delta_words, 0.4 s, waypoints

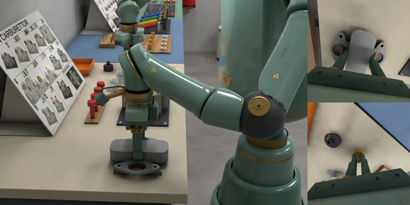R -96 488 1516, 0 100 0, 71 0 70, 13. L -37 488 846, 0 100 0, 6 0 100, 60. Base. Camera 529, 0 40 92, 100 1 0

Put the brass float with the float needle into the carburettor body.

R up 44 near 10 tipaway 0 close 4 L up 1 close 6
